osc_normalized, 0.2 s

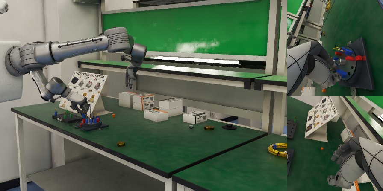R 661 -396 242, -5 8 -100, 75 66 2, 40, tips 14 23 134, 26 79 135, 7 79 135, -11 43 71. L 511 -172 78, 51 2 -86, -18 98 -9, 0, tips 17 -38 133, 18 -60 135, 7 -49 68, -11 -46 60. Base. Camera -944 -1372 515, 86 47 -18, 48 -88 0

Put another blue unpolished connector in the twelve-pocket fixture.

[0.000, 0.000, 0.000, 0.000, 0.000, 0.000, 0.23, 0.000, 0.000, 0.000, 0.000, 0.000, 0.000, 0.000, 0.000, 0.000, 0.000, 0.000, 0.000, 0.001, -0.001, -0.032, -0.005, 0.014, 0.000, 1.00, 0.000, 0.000, 0.000, 0.000, 0.000, 0.000, 0.000, 0.000, 0.000, 0.000, 0.000, 0.000, 0.000, 0.000, 0.000]
